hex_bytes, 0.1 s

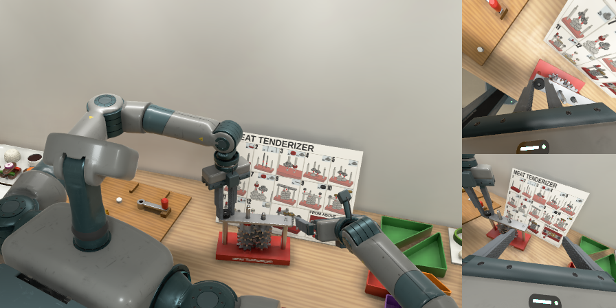R 270 942 1074, -14 54 83, 99 0 17, 128. L 9 1020 1189, 0 100 -1, 86 0 50, 27. Base. Camera 1169, 1 57 82, 100 -2 0

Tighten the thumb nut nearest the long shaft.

8008008008008008000008058028018037FCA94D2E800800800
